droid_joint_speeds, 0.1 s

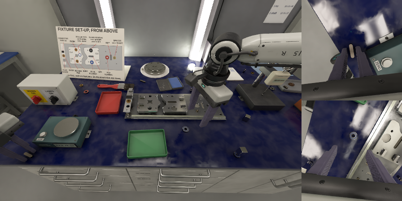R joints 110 40 -112 105 -77 78 -46, 448 -182 101, 0 0 -100, 96 28 0, 76. L joints 109 94 -121 114 84 -80 91, 332 462 16, 0 0 -100, 94 -34 0, 22. Torso joints 375. Base. Head 0 46. Camera 151 0 486, 70 0 -72, 0 -100 0

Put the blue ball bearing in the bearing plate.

[0.00, 0.00, 0.00, 0.00, 0.00, 0.00, 0.00, 0.41, 0.00, 0.00, 0.00, 0.00, 0.00, 0.00, 0.00, 0.86, 0.000, 0.000, 0.000, 0.00, 0.00, 0.00]
